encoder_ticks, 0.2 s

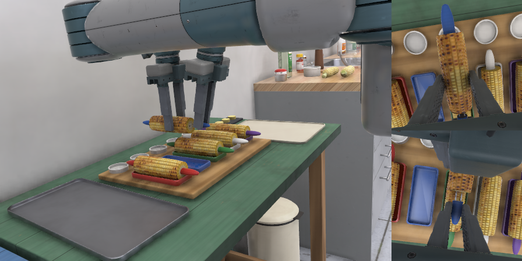R joints 96 28 -96 123 -103 86 -84, 540 -76 110, 26 -1 -97, 0 -100 1, 18. L joints 89 5 -88 79 -91 91 75, 627 -76 102, 0 0 -100, 0 -100 0, 44. Torso joints 692. Base. Camera 23 654 321, 57 -78 -25, -82 -57 -10
3135,2364,958,3446,879,3032,1094,18,3065,2100,1046,2948,1010,3088,2896,44,692,0,0,2048

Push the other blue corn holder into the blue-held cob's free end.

3129,2365,954,3440,869,3027,1089,0,3065,2100,1047,2949,1011,3089,2897,34,692,0,0,2048
